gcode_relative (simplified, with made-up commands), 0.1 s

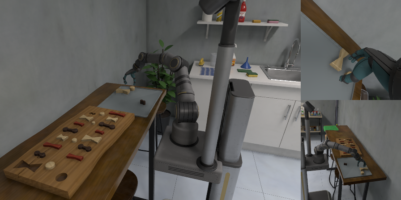R 498 -362 79, 0 1 -100, 99 -11 0, 54, tips 13 5 104, 20 72 105, 6 72 105. Base. Camera -6 864 580, 25 -87 -43, -96 -28 1

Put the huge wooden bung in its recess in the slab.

G91 G1 X1.0 Y-8.4 Z-9.1 A0.0 B-0.2 C-1.1 S54.2
